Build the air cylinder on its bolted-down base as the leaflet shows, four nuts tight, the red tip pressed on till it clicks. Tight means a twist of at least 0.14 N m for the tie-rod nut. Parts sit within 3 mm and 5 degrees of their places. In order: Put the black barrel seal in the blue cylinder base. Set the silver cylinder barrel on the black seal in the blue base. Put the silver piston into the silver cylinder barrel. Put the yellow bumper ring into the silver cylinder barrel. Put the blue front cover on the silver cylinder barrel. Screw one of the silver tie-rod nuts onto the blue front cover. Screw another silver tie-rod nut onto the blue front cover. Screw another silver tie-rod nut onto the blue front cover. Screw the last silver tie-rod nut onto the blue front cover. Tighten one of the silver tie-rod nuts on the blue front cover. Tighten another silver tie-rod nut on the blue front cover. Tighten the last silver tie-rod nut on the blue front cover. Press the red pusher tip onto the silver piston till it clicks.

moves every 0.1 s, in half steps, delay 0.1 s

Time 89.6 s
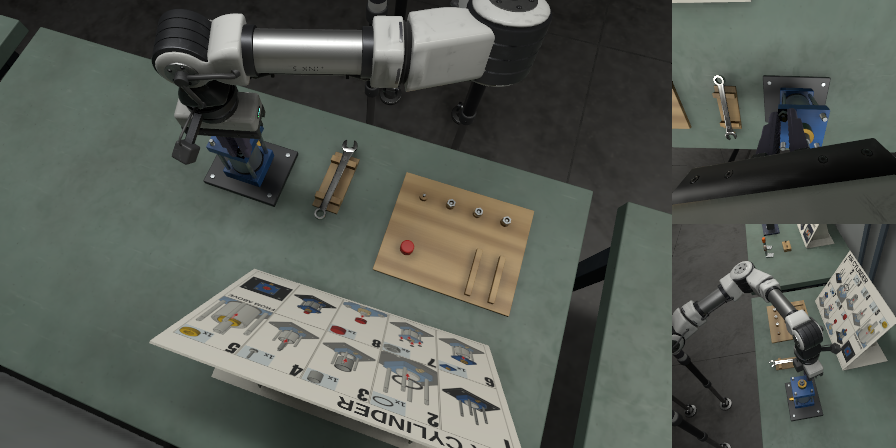C570 R454655337500600500405500530012e544605344

R498500499502614501500
R498500499502612501500
R498500499500612500500
R498500499499612502500
R498500499501614502500
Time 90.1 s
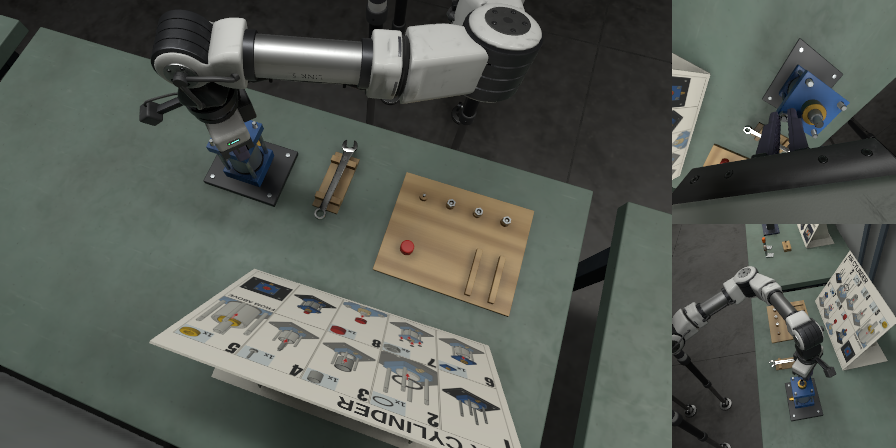C570 R454655337501600500465500594012e543609343

R498500499501614502500
R498500499500614500500
R498500499500612500500e499490502
R498500499500612500500
R498502499502614501500
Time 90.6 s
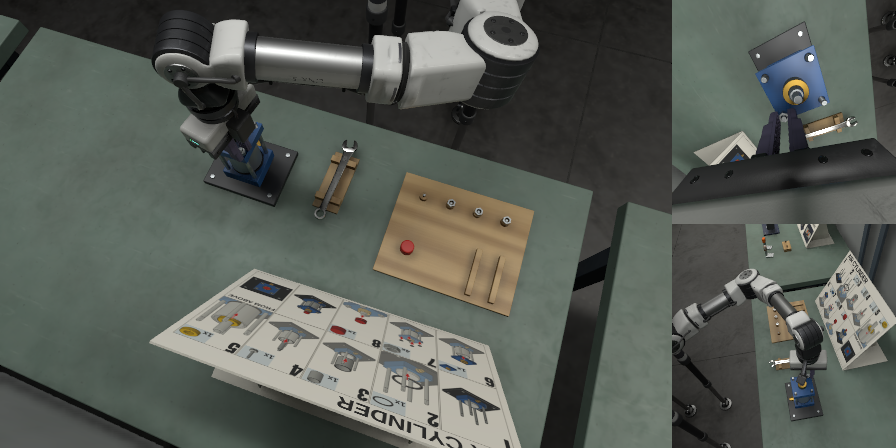C570 R454655337500600500560500580012e543612342

R498500499502614501500
R498500501500612500500e502498501
R498502501499612502500e503484503
R498502501500612500500
R498502499500614500500
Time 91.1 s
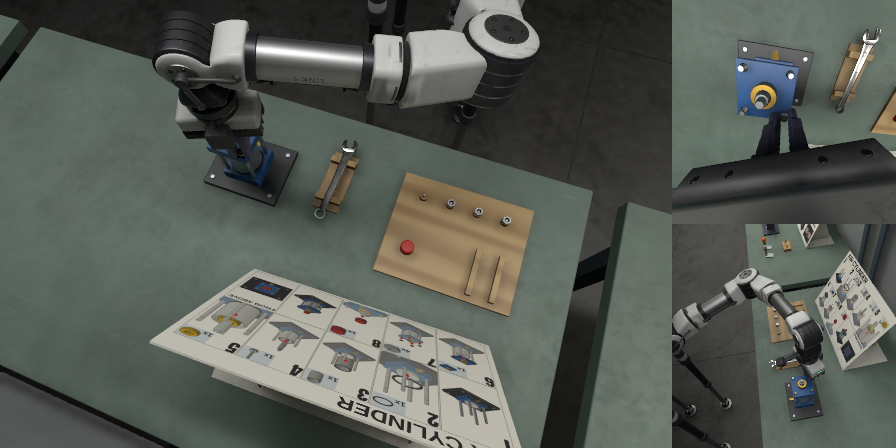C570 R454655337500600500600500491012e543611342

R500500500500614500500
R500500500500612500500
R498500501500612500500
R498500501500606500500
R500500500500568500500
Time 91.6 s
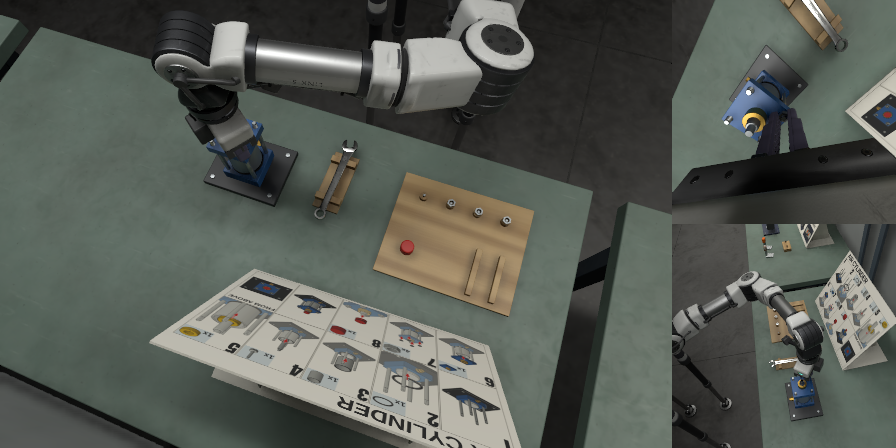C570 R454655337500600500538500408012e542615342

R500500500500528500500
hold
hold
R500500500500498500515
R500500500500500500508
R500500500500500500500
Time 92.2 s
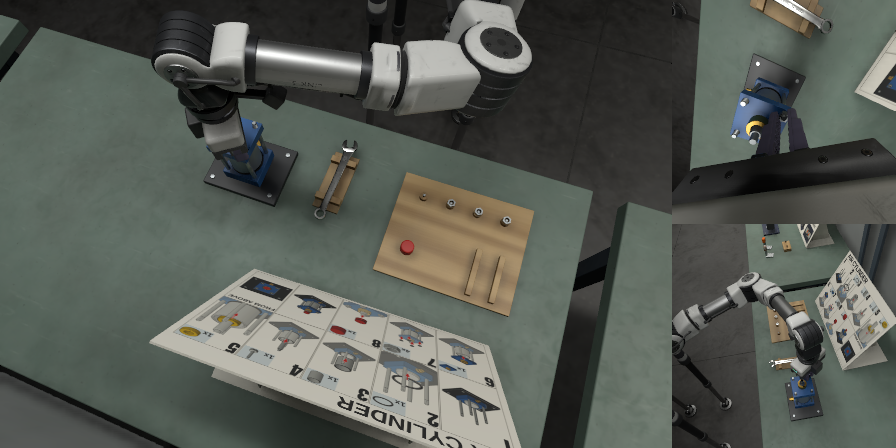C570 R454656337500600500527500404012e542615342

hold
hold
hold
R500500500500492500500
R500500500500456500500
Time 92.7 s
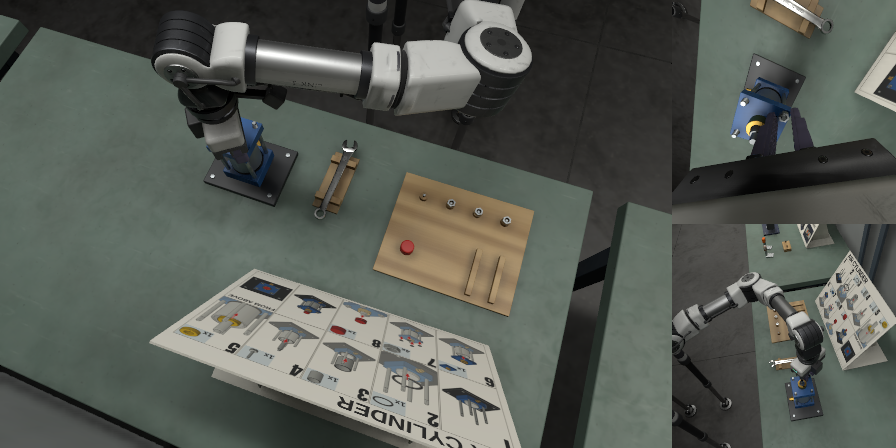C570 R454655337500600500527500404020e542615342

R500500500500414500500e503470505
R500500500500392500500e508454508
R500500500500388500500
R500500500502388501500
R500502500500386500500
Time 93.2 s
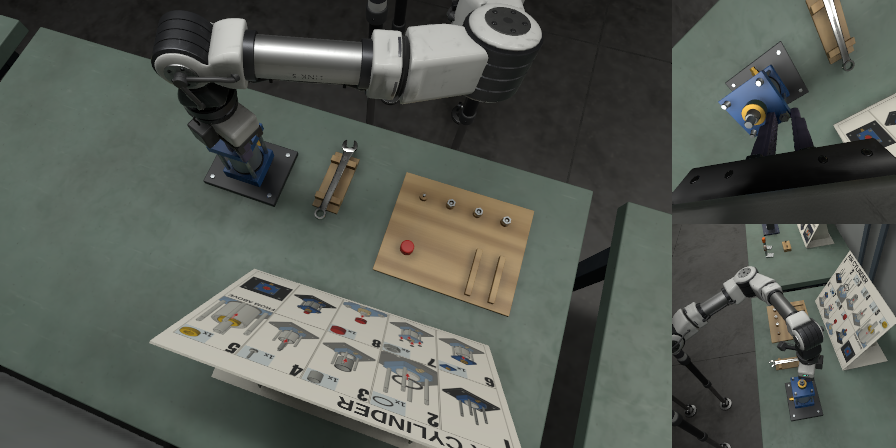C570 R454656337500600500588500452020e543608343

R500500500500386500500
R500500500500388500500
R500500500500388500500e503490503
R500500500500388500500
R500500500500386500500
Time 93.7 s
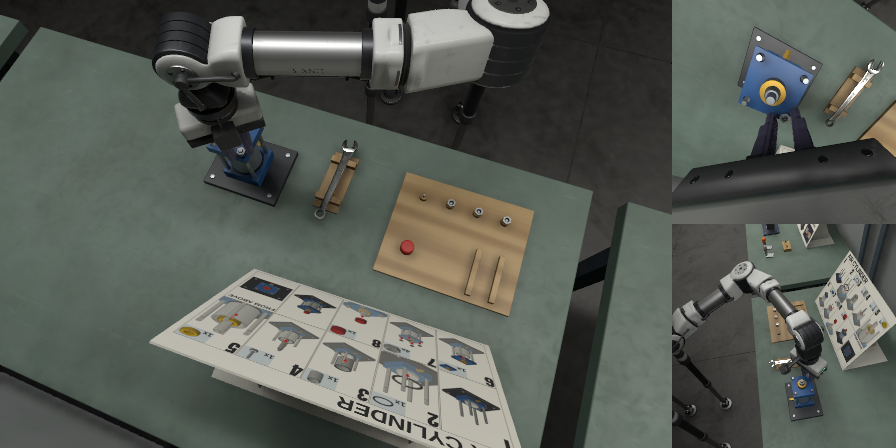C570 R454656337500600500592500540020e544604344

R500498500500386500500
R500500500500388500500
R500500500500388500500
R500500500500388500500e501488504
R500500500500388500500e501506498
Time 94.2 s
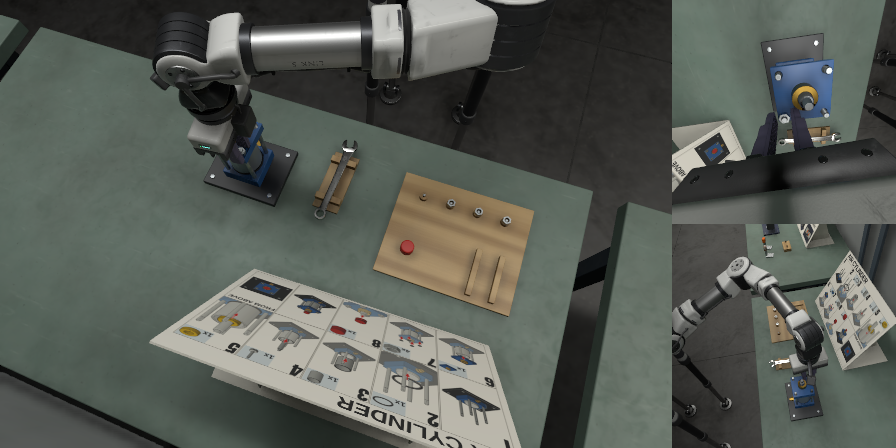C570 R454656337500600500515500599020e544598346

R500500500500386500500e501512496
R500500500500386500500
R500500500500388500500e500498500
R500500500498388499500e501504498
R500502500500388500500
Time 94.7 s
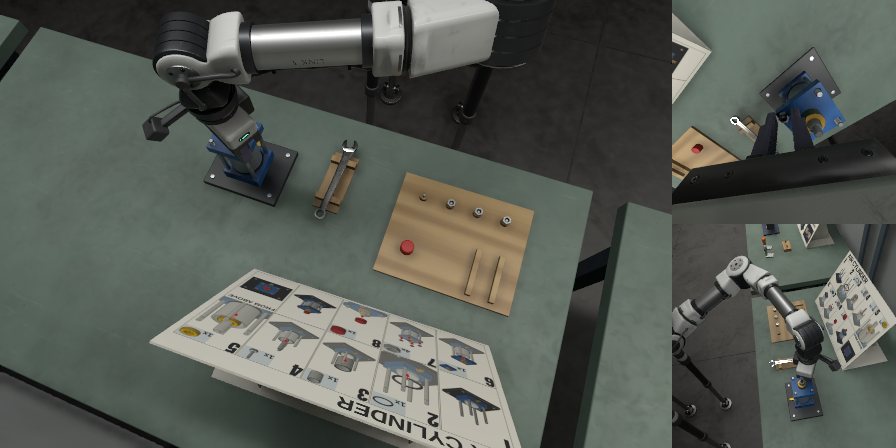C570 R454655337500600500425499566020e544598346

R500500500500386500500e499498502
R500498500500386500500e498504499
R500500500500388500500
R500500500500388500500e499504498
R500500500501394498500e501510496
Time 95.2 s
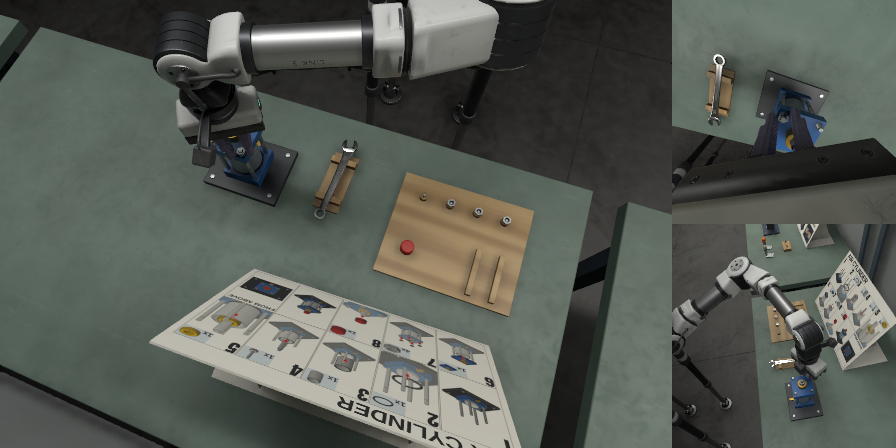C570 R454656336500600500407500462020e544598346

R500500500500432500500
R500500500500472500480
hold
hold
hold
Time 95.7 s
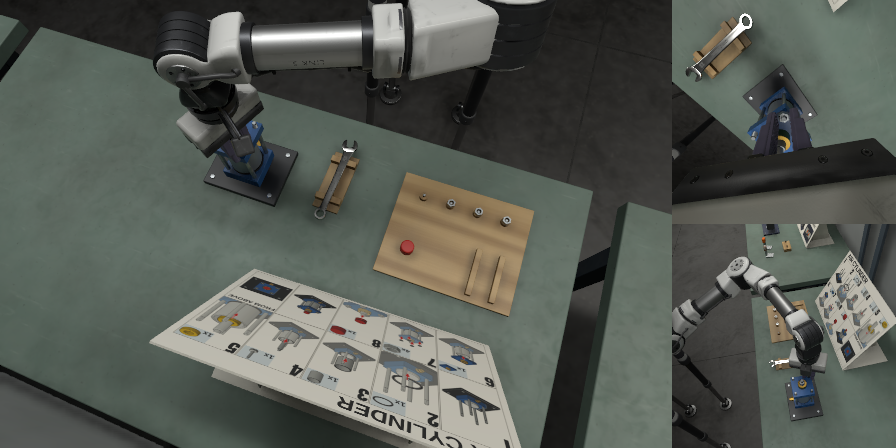C570 R454656337500600500431500428012e544599346

R500500500500508500500
R500500500500546500500
R500500500500586500500
R500500500500608500500
R498500499500612500500
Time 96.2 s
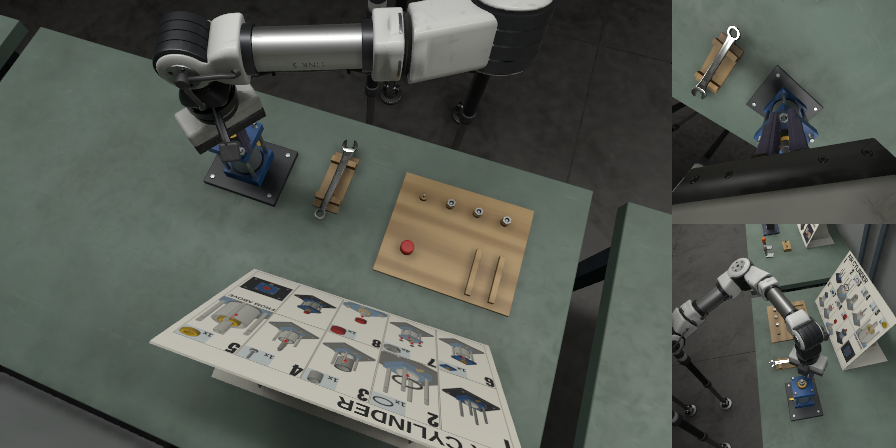C570 R454656337500600500412500453012e544601345

R498500499500614500500
R498500499500614500500
R498500499499612502500
R498500499499612502500
R498500499502612501500
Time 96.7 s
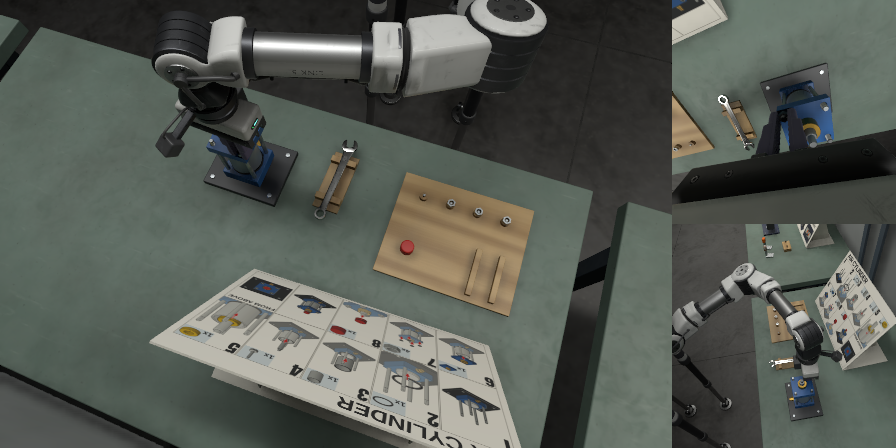C570 R454656337500600500413500549012e543606343

R498500499502614501500
R498500499499614502500
R498500499499612502500
R498500499499612502500e497524495
R498500499502612501500
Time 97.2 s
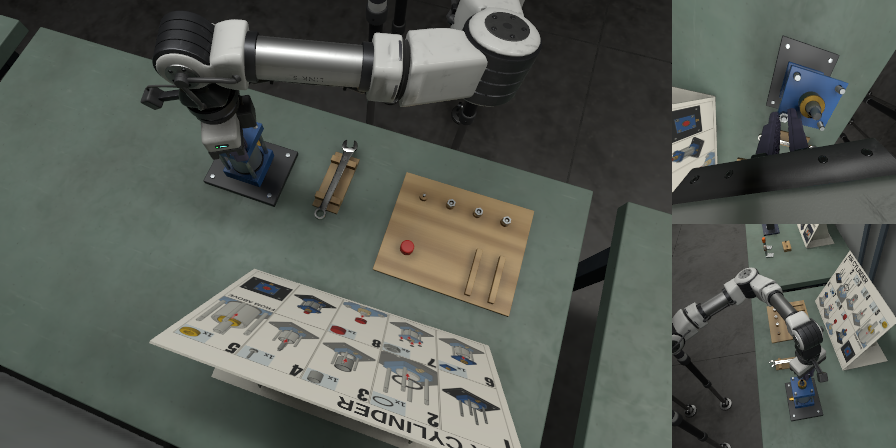C570 R454656337500600500495500600012e543611342

R498500499502614501500e499490502
R498500499500614500500
R498500499499612502500
R498500499499612502500
R498500501500612500500e496506499
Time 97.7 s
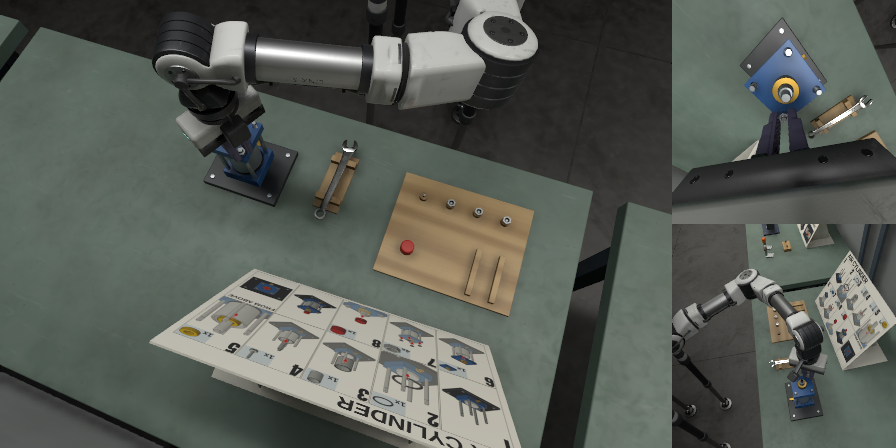C570 R454656337500600500587500549012e543613342

R498500501500614500500e501486502
R498500501502614501500
R498500499502612501500
R500500500500612500500
R500500500499612502500
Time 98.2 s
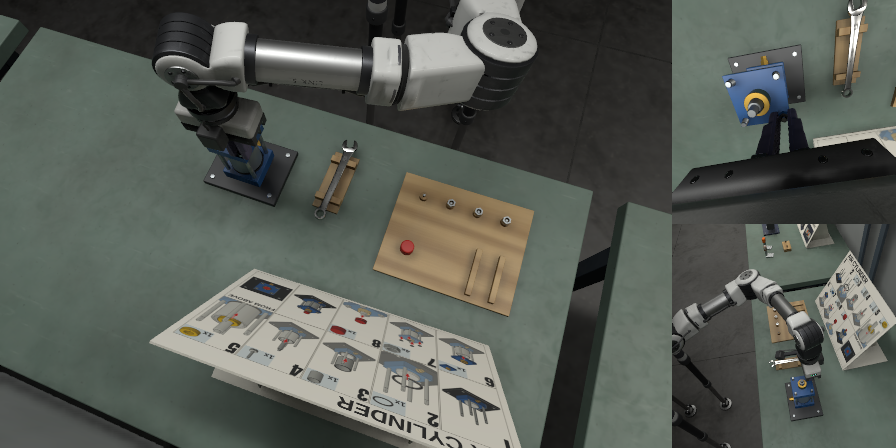C570 R454656337500600501588500453012e542613342

R498500499499614502500
R498500499500606500500
R500500500500568500500
R500500500500526500500
hold
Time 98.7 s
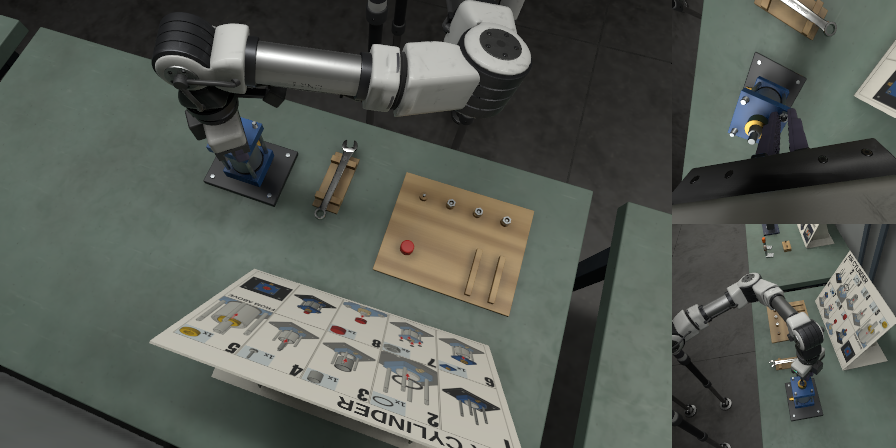C570 R454656337500600500527500404012e542616341

R500500500500500500500
R500500500500500500514
R500500500500500500508
hold
hold
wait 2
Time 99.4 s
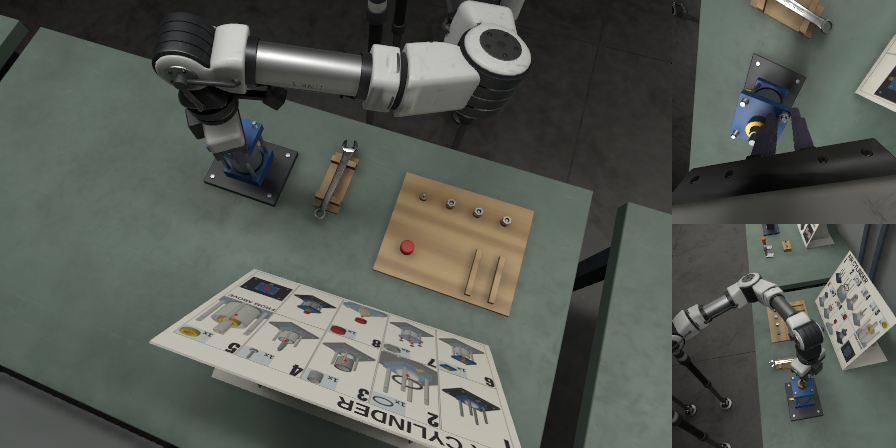C570 R454656337500600500527500404020e542616341

R500500500500494500500
R500500500500456500500
R500500500500414500500
R500500500500392500500
R500500500500388500500
R500500500500386500500
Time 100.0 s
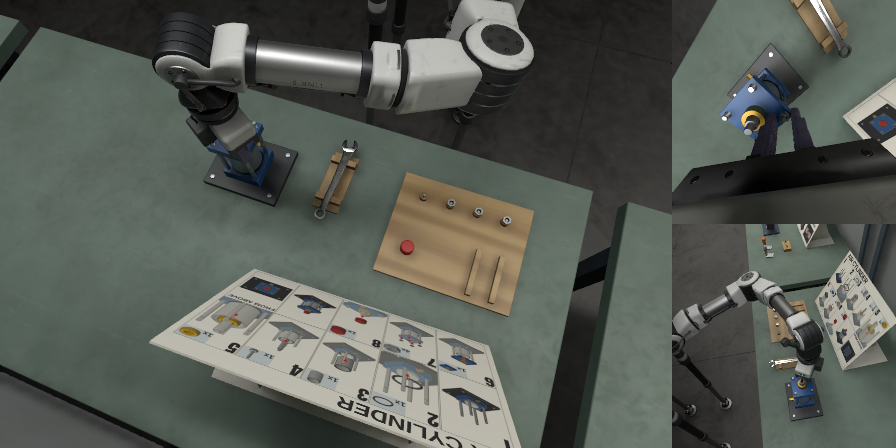C570 R454656337500600500576500436020e543613342

R500500500500386500500
R500500500500388500500
R500500500500388500500
R500500500500388500500
R500500500500386500500
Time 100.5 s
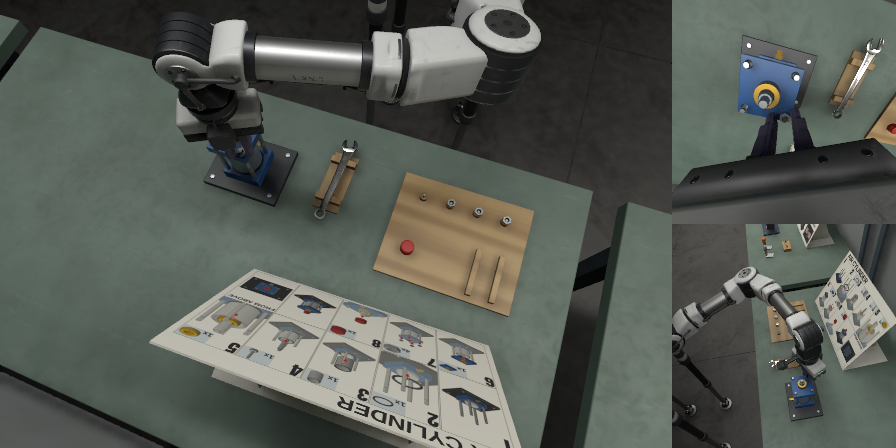C570 R454656337500600500595500530020e543608343

R500500500500386500500
R500500500500388500500
R500500500500388500500
R500500500500388500500
R500500500500386500500
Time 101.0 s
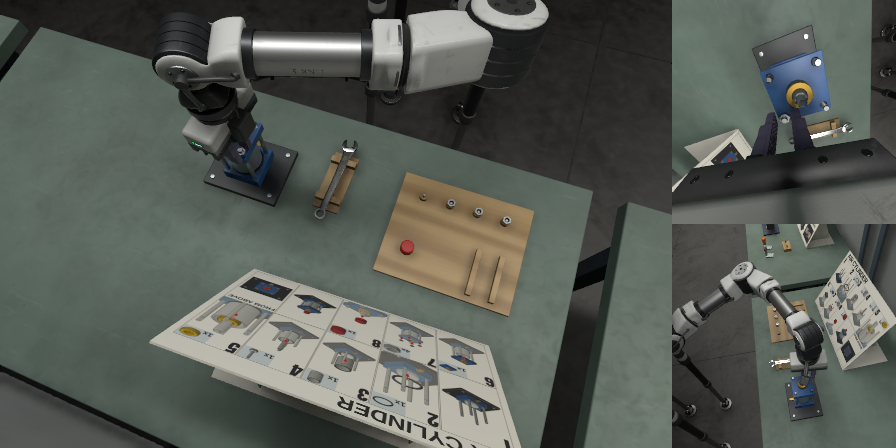C570 R454656337500600500525500597020e544602344

R500500500500386500500
R500500500500388500500
R500500500500388500500e501496502
R500498500500388500500e501508498
R500500500500388500500
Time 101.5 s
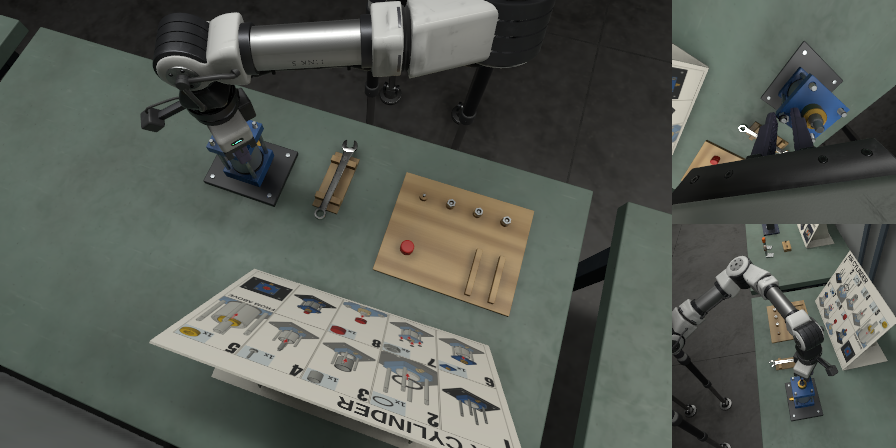C570 R454656337500600500439500580020e544598346

R500500500498388499500e500498500
R500500500498386499500e499504498
R500500500500386500500
R500500500500388500500e500500500
R500500500500388500500e499506498
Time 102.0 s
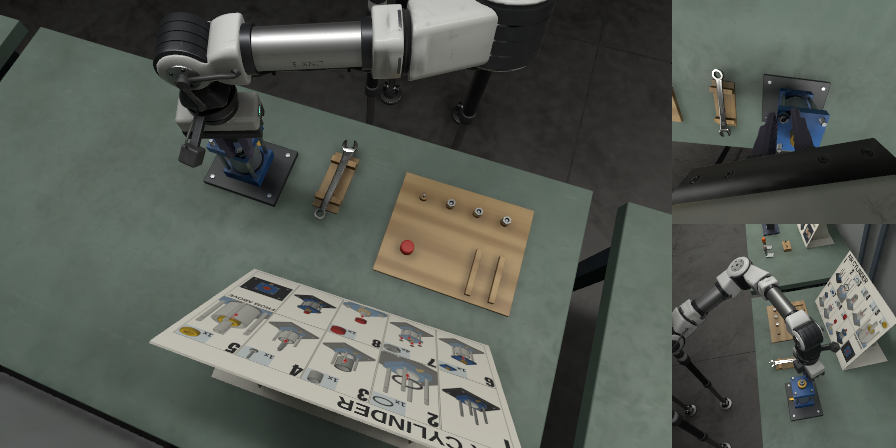C570 R454656337500600500402500481020e544598346

R500502500500394500500
R500500500500432500500
R500498500500472500480
hold
R500500500
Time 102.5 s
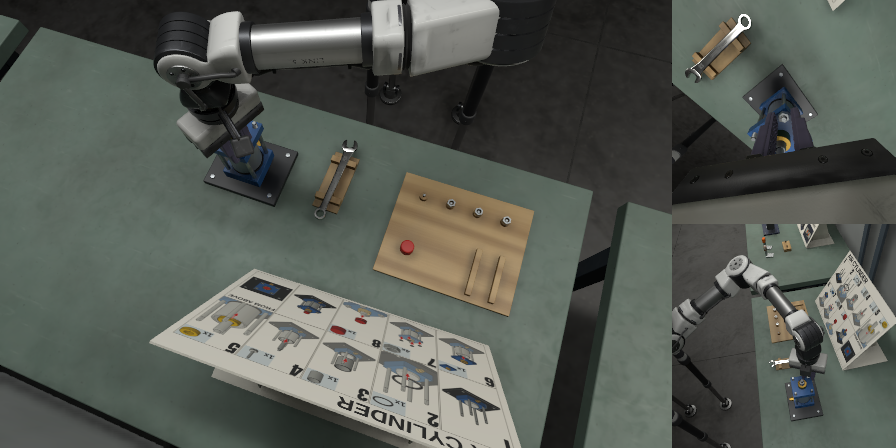C570 R454656337500600500430500428020e544597346

hold
hold
hold
R500500500500508500500
R500500500500542500500
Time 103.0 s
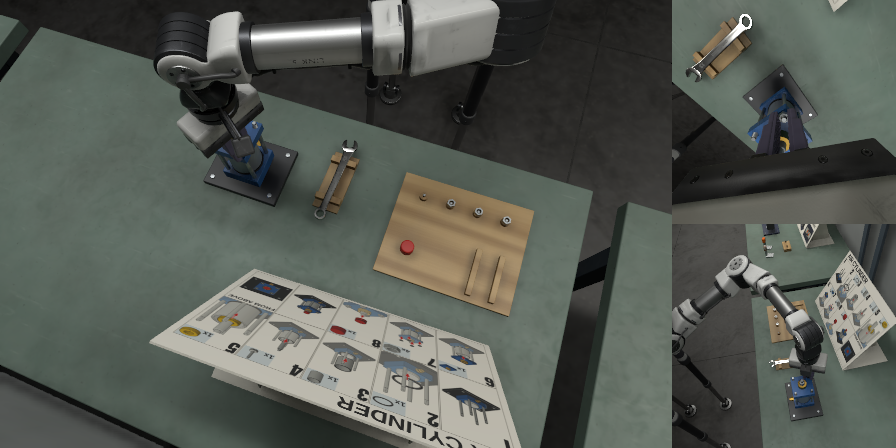C570 R454656337500600500429500430012e544597346

R498500499500580500500
R498500499500600500500
R498500499500606500500
R498500499500606500500
R498500499500606500500
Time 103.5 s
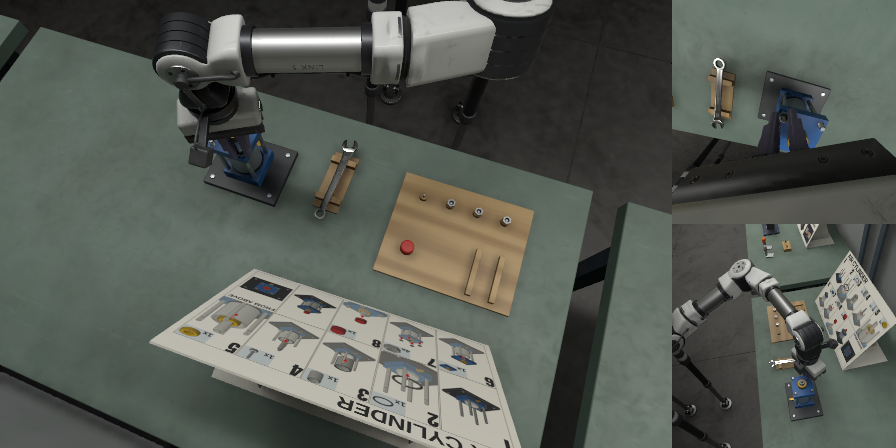C570 R454656337500600500400500505012e544602344

R498500499499604502500e500530492
R498500499501604502500
R498500499502606501500
R498500499500606500500
R498500499499604502500
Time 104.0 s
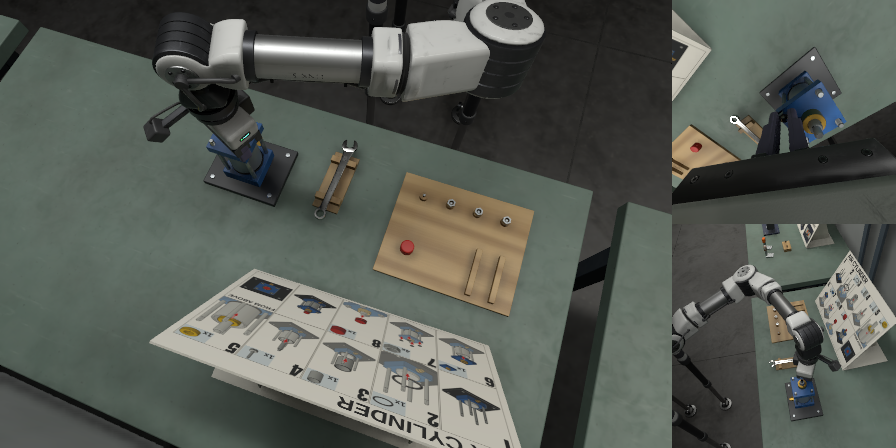C570 R454656337501600500438500578012e543608343

R498500499499604502500
R498500499499606502500
R498500499500606500500
R498500499500606500500
R498500499502602501500
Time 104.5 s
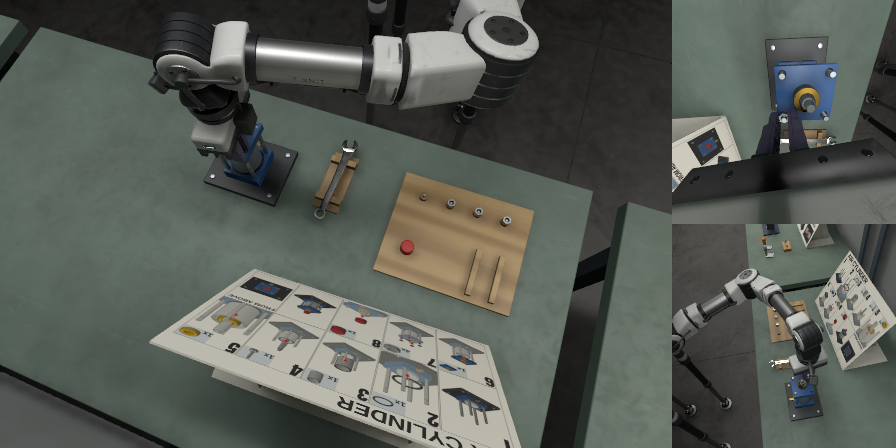C570 R454656337500600500535500594012e543612342

R498500499502586501500
R498500499500568500500e503486503
R498500499499558502500
R498500499499556502500
R498500499500554500500
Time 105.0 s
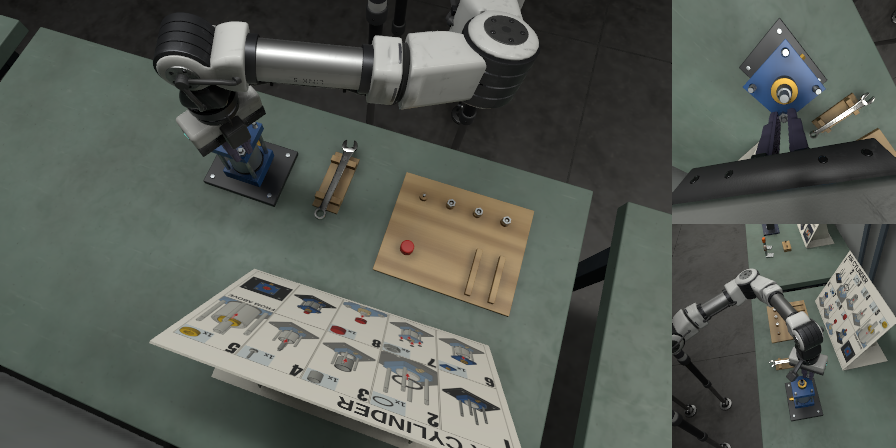C570 R454656337500600500581500559012e543612342

R498500499500552500500
R498500499500534500500
hold
hold
hold
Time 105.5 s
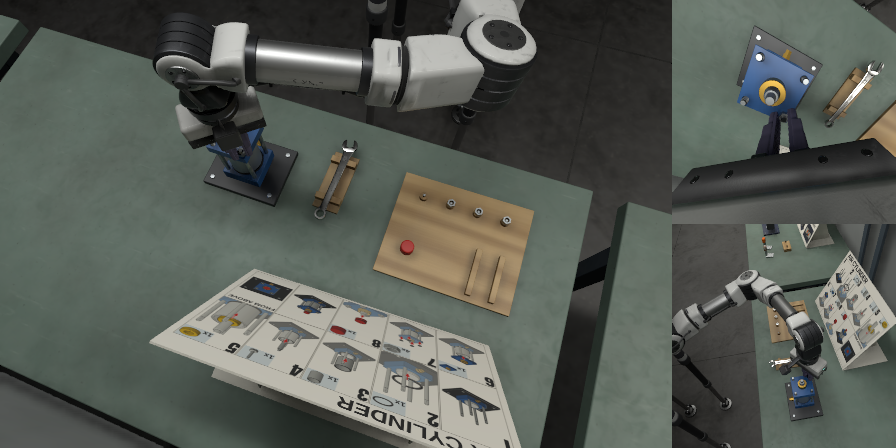C570 R454656337500600500595500532012e543613342

R498500499500498500515
R498500499500498500508
hold
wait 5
R500490500
R502478501500498500500
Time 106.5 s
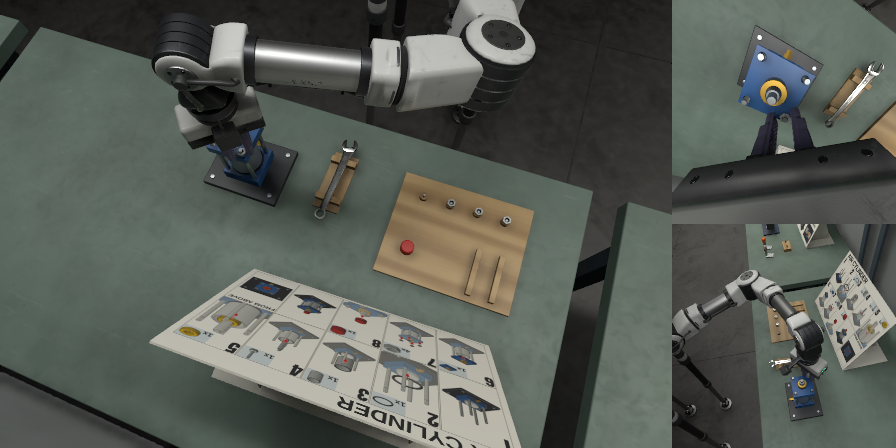C570 R454656337500600500595500533020e542613342

R504460501499488502500e504464507
R511450499500476500503e513440514
R528452495500460500500e529442516
R548468492500446500505
R571496490500434500500
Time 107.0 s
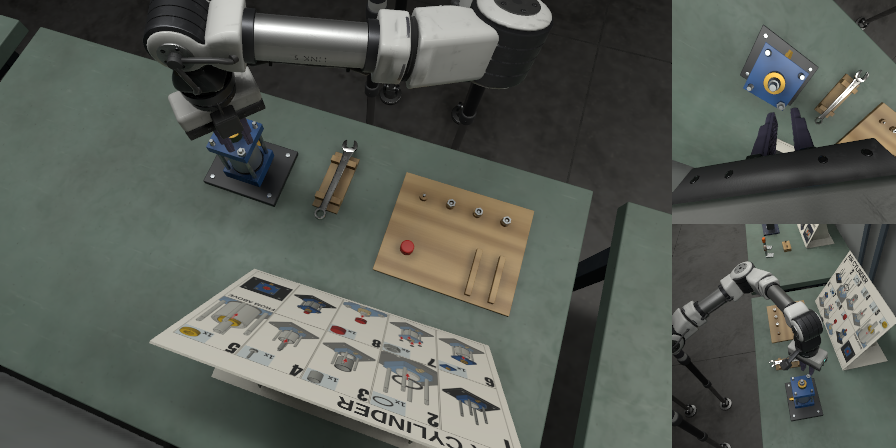C570 R457646336500600500585500552020e548602345

R589518486500428500500
R599534485500426500500
R602538484500426500503
R602540484500426500500
R604540484502426501500
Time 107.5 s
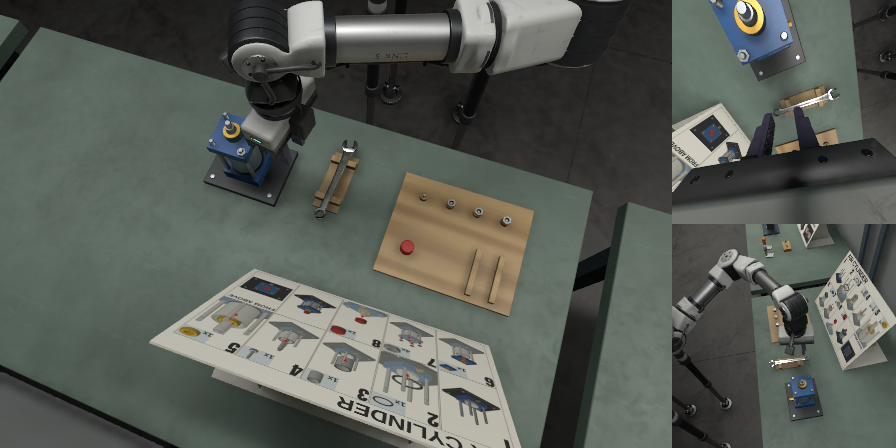C570 R481652332499600499537501593028e572601350

R604540484502426499500
R604540484501426498500
R601540486500426500500
R603538486500426500500
R604538484500426500500
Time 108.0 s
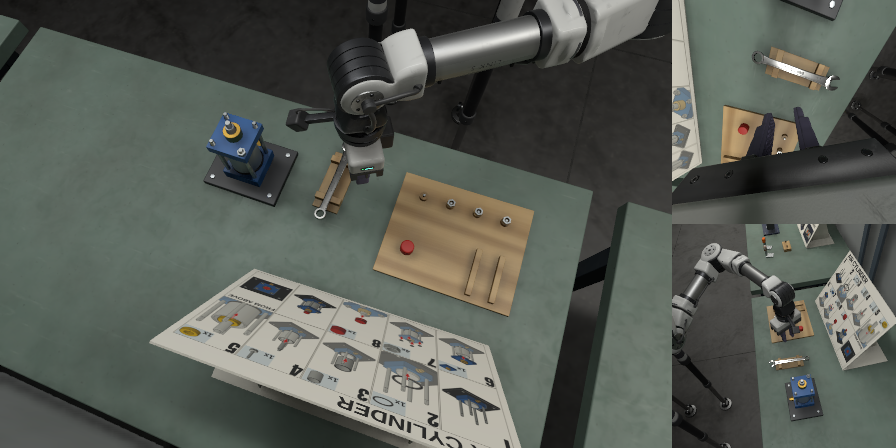C570 R508662328499600500471500596028e595603362

R602540484501426498500
R602542484501426498500
R597542485500428500500
R589540486500434500500
R573538489500444500500
